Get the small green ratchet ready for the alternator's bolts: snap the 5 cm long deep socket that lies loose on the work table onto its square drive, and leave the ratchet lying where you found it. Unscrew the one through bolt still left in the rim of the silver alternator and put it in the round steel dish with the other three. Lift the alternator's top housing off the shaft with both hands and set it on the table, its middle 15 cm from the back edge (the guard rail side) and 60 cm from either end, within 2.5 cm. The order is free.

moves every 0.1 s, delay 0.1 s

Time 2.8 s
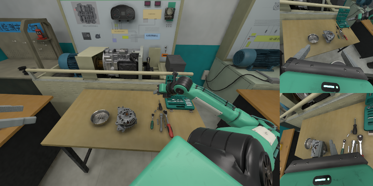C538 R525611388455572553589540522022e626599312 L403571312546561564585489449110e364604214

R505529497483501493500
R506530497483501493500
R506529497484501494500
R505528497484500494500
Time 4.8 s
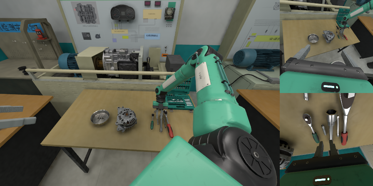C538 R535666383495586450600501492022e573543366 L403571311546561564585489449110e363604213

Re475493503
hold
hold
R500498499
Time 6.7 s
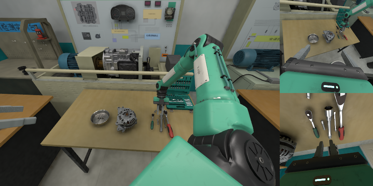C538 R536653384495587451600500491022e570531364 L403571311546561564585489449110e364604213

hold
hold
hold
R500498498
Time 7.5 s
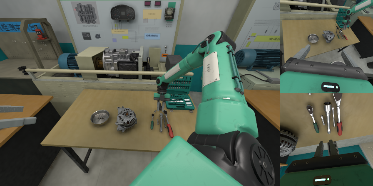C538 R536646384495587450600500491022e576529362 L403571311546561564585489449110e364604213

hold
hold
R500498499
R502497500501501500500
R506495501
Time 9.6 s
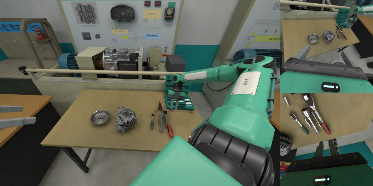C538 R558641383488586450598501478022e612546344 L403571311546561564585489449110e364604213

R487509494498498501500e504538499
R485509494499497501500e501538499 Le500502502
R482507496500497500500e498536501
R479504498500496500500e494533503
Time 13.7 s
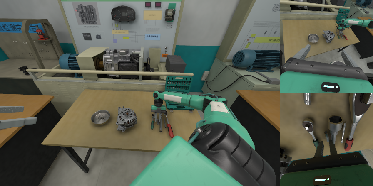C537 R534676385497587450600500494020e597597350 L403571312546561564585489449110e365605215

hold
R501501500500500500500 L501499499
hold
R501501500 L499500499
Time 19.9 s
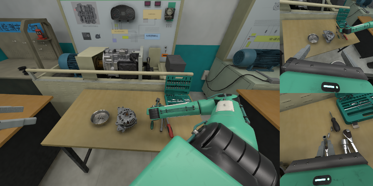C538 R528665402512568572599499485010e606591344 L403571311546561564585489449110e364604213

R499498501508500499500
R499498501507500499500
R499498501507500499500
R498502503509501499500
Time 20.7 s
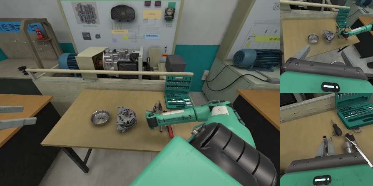C538 R527667405514549586599500484010e602600342 L403571311546561564585489449110e364604213

hold
hold
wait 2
R500501497500502500500
R499504495500504500500
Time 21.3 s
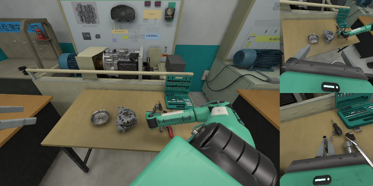C538 R527668405514549586599500484010e602601342 L403571311546561564585489449110e364604213

R499504495
R500502497500502500500
R500502498
R500502499
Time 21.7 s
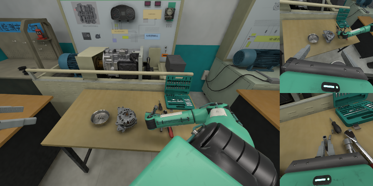C538 R527670403518549585598500479010e600605341 L403571311546561564585489449110e364604213

hold
hold
hold
R500497499
R500496499
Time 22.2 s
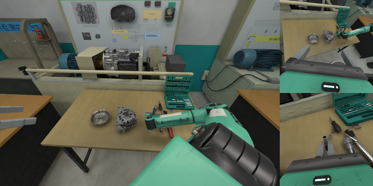C538 R527671403518550585598500479010e600605341 L403571311546561564585489449110e364604213

R500498499
R500501498
hold
hold
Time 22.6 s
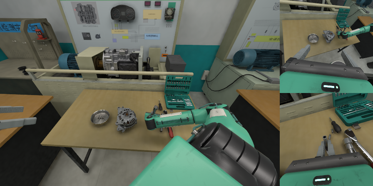C538 R527671403518549585598500479010e600605341 L403571311546561564585489449110e364604213

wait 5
R501498499
hold
hold
R499499498
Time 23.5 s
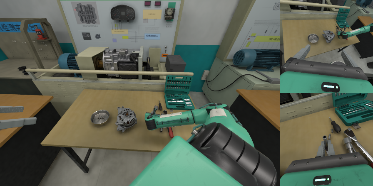C538 R527671403518549585598500479010e600605341 L403571311546561564585489449110e364604213

hold
R499499499
hold
R500498500
R500498500
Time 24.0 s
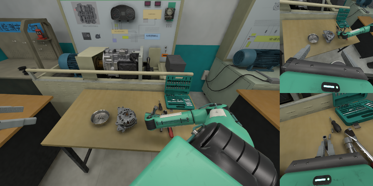C538 R527671403518550585598500479010e600605341 L403571311546561564585489449110e364604213

hold
R501499500
hold
R501498498
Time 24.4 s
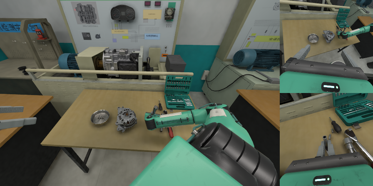C538 R527671404518549585598500479010e600605341 L403571311546561564585489449110e364604213

R501498497
hold
R500499498
R499499498
hold
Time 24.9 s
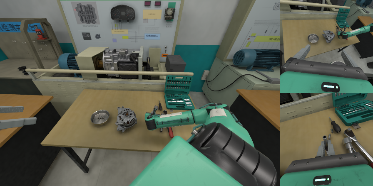C538 R527671403518549585598500479010e600605341 L403571311546561564585489449110e364604213

R498499499
hold
R499498500
R500498501
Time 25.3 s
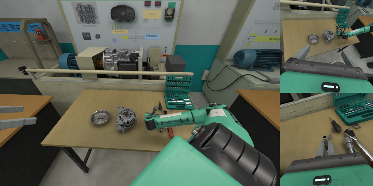C538 R526671403518550585598500479010e600605341 L403571311546561564585489449110e364604213

R501499501
R502499500
R502498499
R502498498
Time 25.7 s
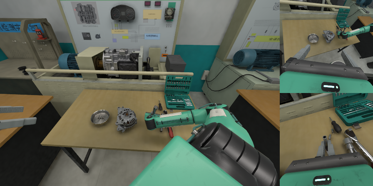C538 R527671404518549585598500479010e600605341 L403571311546561564585489449110e364604213

hold
R501499497
R500499497
R499499497
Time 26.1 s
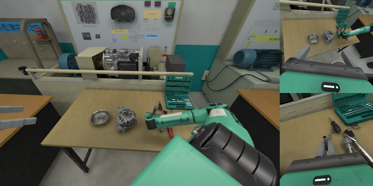C538 R527671403518549585598500479010e600604341 L403571311546561564585489449110e364604213

R498499498
R498498499
R498498500
R498499500
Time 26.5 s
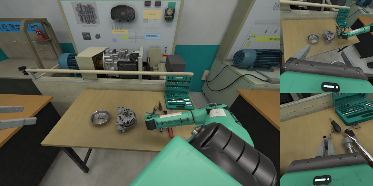C538 R526671403518550585598500479010e600605341 L403571311546561564585489449110e364604213

hold
R500500499
hold
hold
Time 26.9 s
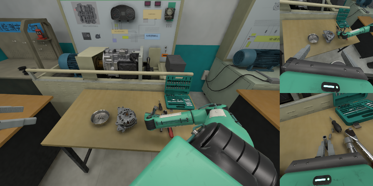C538 R526671403518549585598500479010e600606341 L403571311546561564585489449110e364604213

hold
R500501499
R500503499
hold
hold
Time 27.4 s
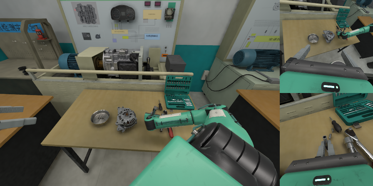C538 R526671404518549585598500479010e599606341 L403571311546561564585489449110e364604213

hold
R500500499
R500497499
R501496500
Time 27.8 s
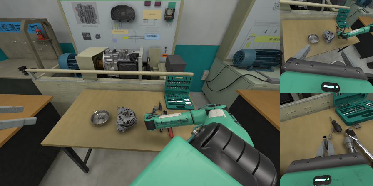C538 R526671403518549585598500479010e599606341 L403572311546561564585489449110e364604213

R502496501
R502499500
R501501499
R500502499
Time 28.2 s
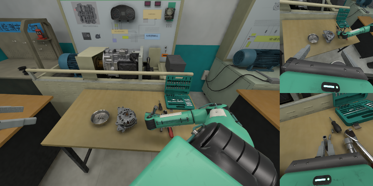C538 R527671404518550585598500479010e600605341 L403571311546561564585489449110e364604213

R500501499
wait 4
R500499498
R501499498
hold
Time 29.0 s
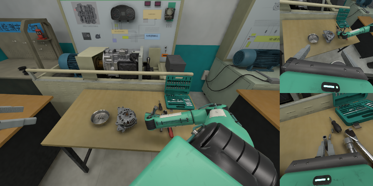C538 R527671404518549585598500479010e600605341 L403571311546561564585489449110e364604213

hold
hold
R500499498
hold
hold
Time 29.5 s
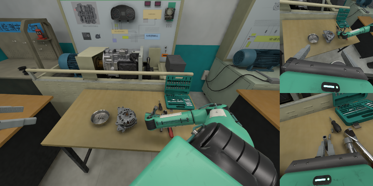C538 R527671403518549585598500479010e600605341 L403571311546561564585489449110e364604213

R499499499
hold
hold
R500499500
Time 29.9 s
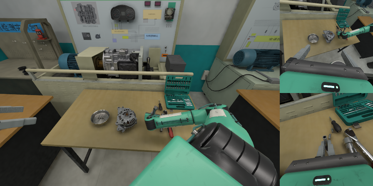C538 R527671404518549585598500479010e600605341 L403571311546561564585489449110e364604213

hold
R501499500
hold
R502499500
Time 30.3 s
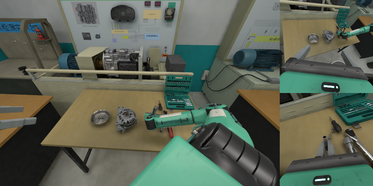C538 R527671404518549585598500479010e600605341 L403571311546561564585489449110e364604213

R502499499
R501499498
R500499497
hold
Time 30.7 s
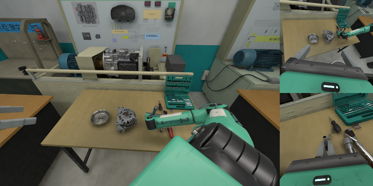C538 R527671404518549585598500479010e600605341 L403571311546561564585489449110e364604213

R500500498
hold
hold
R500499499
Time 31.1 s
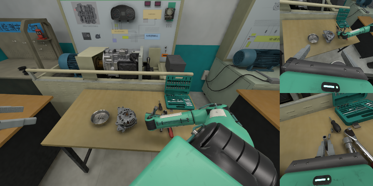C538 R527672403518549585598500479010e600605341 L403571311546561564585489449110e364604213

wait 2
R500500499
R500502499
R500503499
R500503499
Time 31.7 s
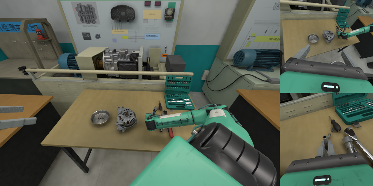C538 R527673403518549585598500479010e600606341 L403571311546561564585489449110e364604213

hold
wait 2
R500499499
R500497499
R500494499
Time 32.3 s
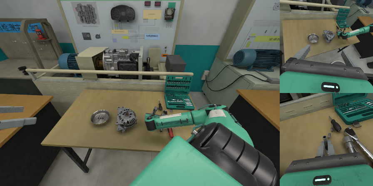C538 R527673403518549585598500479010e600606341 L403572311546561564585489449110e364604213

R500492499
hold
hold
R500498499
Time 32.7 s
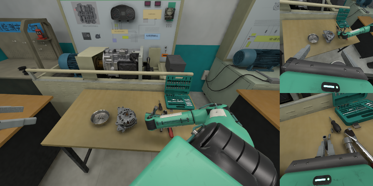C538 R527671403518549585598500479010e600605341 L403571311546561564585489449110e364604213

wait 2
R500501499
R500503498500500500528
R500502498
hold
